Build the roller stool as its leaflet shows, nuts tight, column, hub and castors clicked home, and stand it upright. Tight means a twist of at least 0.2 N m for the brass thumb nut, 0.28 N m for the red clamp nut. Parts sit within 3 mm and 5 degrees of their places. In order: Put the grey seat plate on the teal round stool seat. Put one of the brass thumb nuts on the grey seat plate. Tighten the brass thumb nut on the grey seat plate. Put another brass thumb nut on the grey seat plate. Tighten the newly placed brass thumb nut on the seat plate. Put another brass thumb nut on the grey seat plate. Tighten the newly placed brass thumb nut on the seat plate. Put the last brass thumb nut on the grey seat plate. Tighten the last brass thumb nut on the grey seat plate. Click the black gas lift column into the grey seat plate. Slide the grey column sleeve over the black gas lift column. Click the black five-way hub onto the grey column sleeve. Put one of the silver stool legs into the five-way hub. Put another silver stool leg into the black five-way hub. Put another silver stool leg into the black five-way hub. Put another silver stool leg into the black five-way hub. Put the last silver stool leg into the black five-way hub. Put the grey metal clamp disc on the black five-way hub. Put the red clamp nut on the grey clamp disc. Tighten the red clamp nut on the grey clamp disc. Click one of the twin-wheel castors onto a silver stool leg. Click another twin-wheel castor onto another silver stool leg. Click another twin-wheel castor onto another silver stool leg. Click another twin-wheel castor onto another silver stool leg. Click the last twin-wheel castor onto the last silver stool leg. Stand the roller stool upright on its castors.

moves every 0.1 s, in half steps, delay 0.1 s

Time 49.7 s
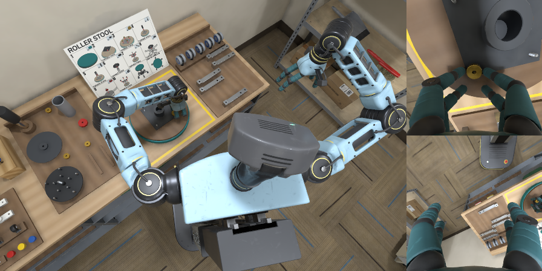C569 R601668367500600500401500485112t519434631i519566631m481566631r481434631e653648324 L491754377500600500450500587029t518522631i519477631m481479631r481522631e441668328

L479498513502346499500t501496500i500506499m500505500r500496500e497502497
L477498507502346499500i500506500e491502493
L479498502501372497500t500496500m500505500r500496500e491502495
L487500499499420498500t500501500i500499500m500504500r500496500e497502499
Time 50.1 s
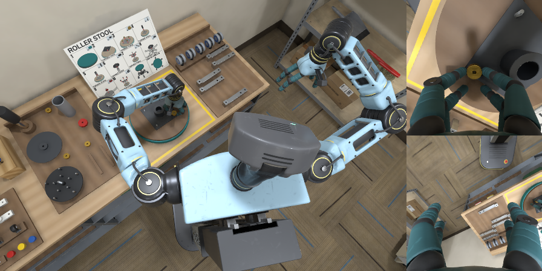C569 R601668367500600500401500485112t519434631i519566631m481566631r481434631e653647324 L487754379500600500400500507023t519520631i519481632m481483631r481518631e440668327

Lt500499500i500503499m500501500r500499500
L497500499500488500500t500495499i500508497m500506498r500495498
Lt500491497i500514495m500511495r500490496
L499498498t500490496i500516494m500513494r500488495
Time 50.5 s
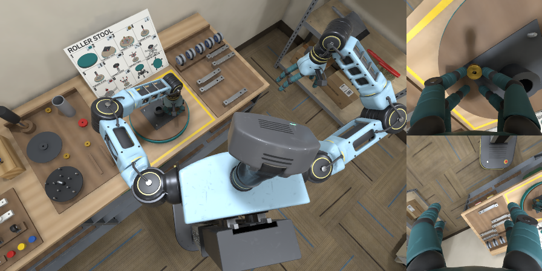C569 R601668367500600500401500485112t519434631i519566631m481566631r481434631e653647324 L487754379500600500400500491021t519519631i519482631m481488629r481513629e440668327

Lm500509496
L499498498500508500500t500490497i500516494r500494498
L507498497500550500500r500496499
L516498496500598500500
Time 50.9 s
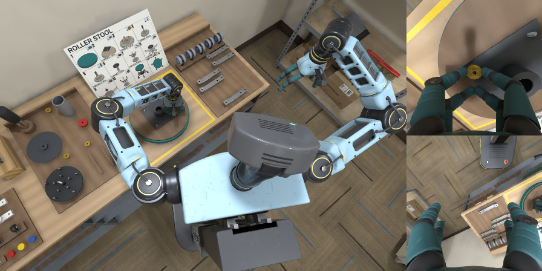C569 R601668367500600500401500485112t519434631i519566631m481566631r481434631e653647324 L487754379500600500400500499020t519518630i519482631m481494627r481507627e440668327

L520498492500634500500
L521498487500648500500
L517498483501652502500e506494504
L513498480501654502500e503490503
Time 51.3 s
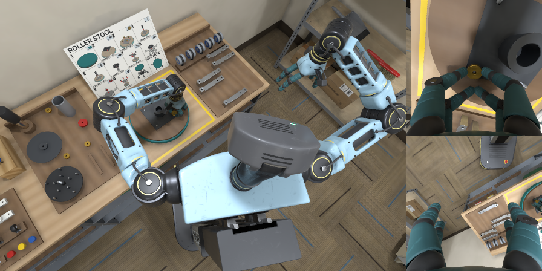C569 R601668367500600500401500485112t519434631i519566631m481566631r481434631e653647324 L490754378500600500430500571020t519518631i519482631m481494627r481507627e441668328

L509498475501654502500e501490502
L505498474500654500500
L499498475500654500500
L494498474500656500500
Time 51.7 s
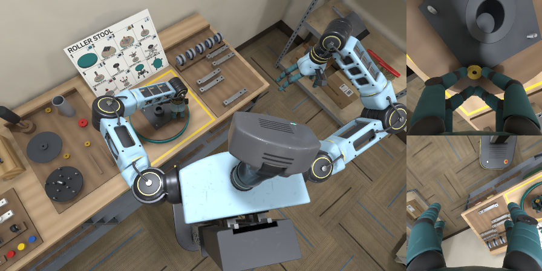C569 R601668367500600500401500485112t519434631i519566631m481566631r481434631e653647324 L492754374500600500512500599020t519518631i519482631m481494627r481507627e440667327

L489498477500656500500
L485498478500654500500
L480498482501654502500e486488491
L478498487501654502500e488488492
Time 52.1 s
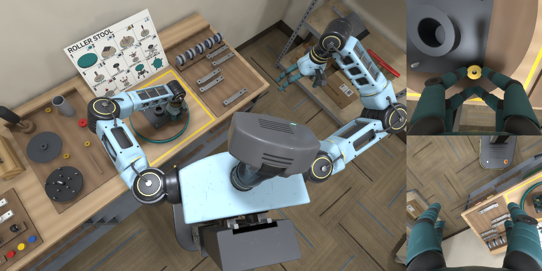C569 R601668367500600500401500485112t519434631i519566631m481566631r481434631e653647324 L489754371500600500585500552020t519518631i519482631m481494627r481507627e437666325

L476498492501654502500e491488495
L477498496500638500500t500493498i500512496m500503499r500497499
L490498497500556500500t500498500i500504499m500501500r500499500
L506498498500460500500t500501500i500499500m500499500r500501500
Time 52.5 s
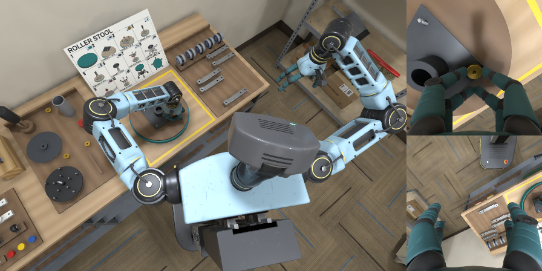C569 R601668367500600500401500485112t519434631i519566631m481566631r481434631e653647324 L486754370500600500598500481021t519519631i519482631m481494627r481507628e435664324

L517498500500390500500t500503500i500497500m500497500r500503500
L522498502500358500500t500504500i500496500m500496500r500504500
L522498506500348500500e521506515
L520500512499346498500t500501500
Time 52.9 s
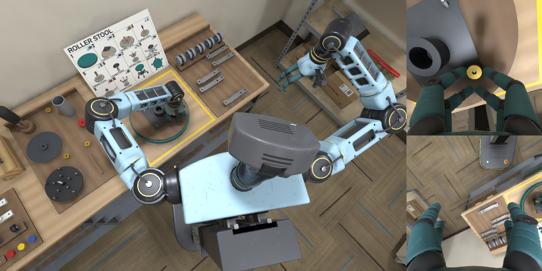C569 R601668367500600500401500485112t519434631i519566631m481566631r481434631e653647324 L489754371500600500592500539028t519522631i519478631m481491627r481510628e436665325

L515500516499346498500t500499500i500500499m500493502r500507502
L510500520500346500500i500501500m500491503r500509503
L506500521500346500500i500501500m500490503r500509503
L502500521500346500500i500500501
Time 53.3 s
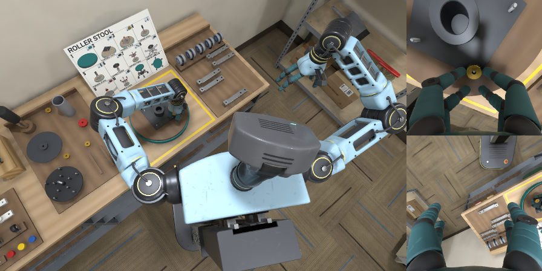C569 R601668367500600500401500485112t519434631i519566631m481566631r481434631e653647324 L492754374500600500516500599027t519522631i519478631m481483630r481518630e440667328

L495498521502346499500t500501500m500495501r500504501e509504505
L490498519502346499500i500499500e506500504
L485498517502346499500
L482498514500346500500t500495500i500506500m500504501r500495500
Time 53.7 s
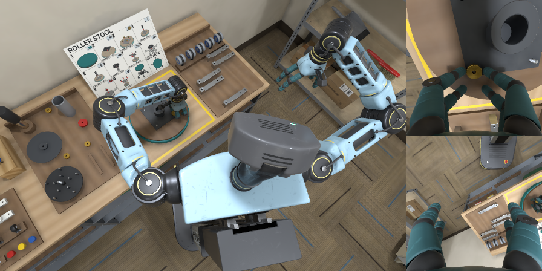C569 R601668367500600500401500485112t519434631i519566631m481566631r481434631e653647324 L490754378500600500433500574029t519523631i519478631m481478631r481522631e441668328

L478500509500346500500i500506500
L478500504500362500500t500495500r500495500
L492500501500446500500t500501500i500500499m500505500r500496500
L506498498500540500500t500496498i500507497m500505498r500495498
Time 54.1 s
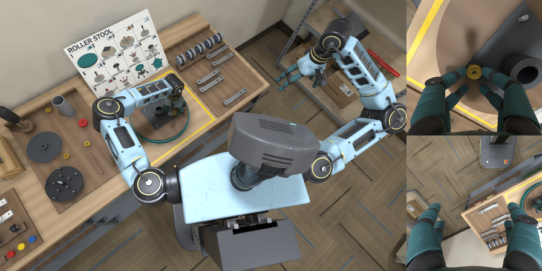C569 R601668367500600500401500485112t519434631i519566631m481566631r481434631e653647324 L487754380500600500400500509023t519519632i519480632m481483631r481516631e440669327

L516498492500612500500t500492497i500513495m500510496r500491496e509494507
L518498486500642500500t500489496i500517494m500512494r500488494
L517498483500652500500m500510496r500490496
L513498480500654500500
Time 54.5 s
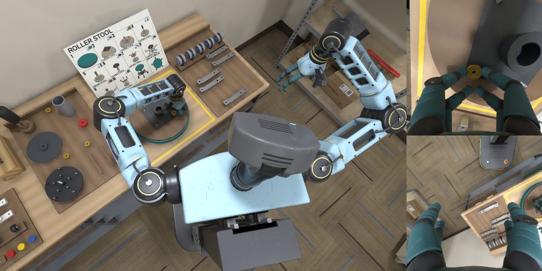C569 R601668368500600500401500485112t519434631i519566631m481566631r481434631e653648324 L490754379500600500423500564020t519518631i519482631m481492627r481507627e441668328

L508498476500654500500
L503498475500654500500
L499498475500654500500e491492495
L492498475500654500500e489486494
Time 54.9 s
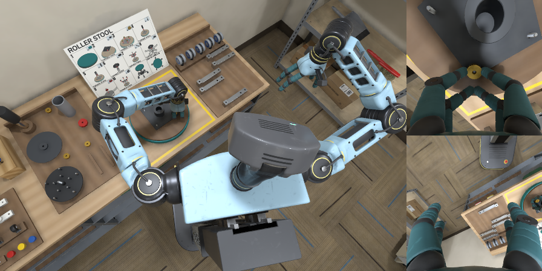C569 R601668367500600500401500485112t519434631i519566631m481566631r481434631e653648324 L492754375500600500502500600020t519518630i519482631m481493627r481506627e440668328

L489498477500654500500
L483498479501656502500
L481498484501656502500
L476498488500654500500
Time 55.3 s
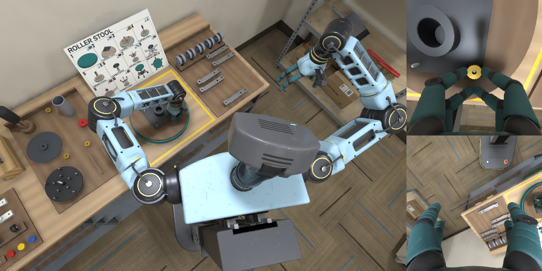C569 R601668367500600500401500485112t519434631i519566631m481566631r481434631e653648324 L489754371500600500586500551020t519518630i519482631m481493627r481506627e437665326

L476498492500654500500
L478498498500638500500t500493498i500512496m500502499r500498499e491492493
L491498499500556500500t500498500i500504499m500501500r500499500e500494500
L506498498500460500500t500501500i500499500m500499500r500501500e507496506
